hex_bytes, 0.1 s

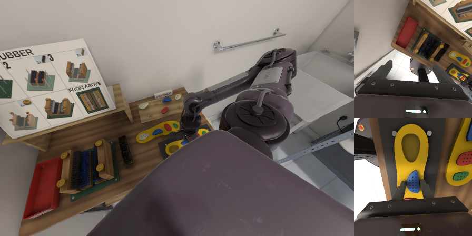R 59 613 275, -1 100 0, -47 0 88, 40. L -506 226 61, 0 100 0, 66 0 75, 110. Base. Head -49 54. Camera 1447, 0 82 58, 100 0 0

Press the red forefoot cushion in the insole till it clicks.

8018027DB800800800A3F800800800800800800000800800800800800
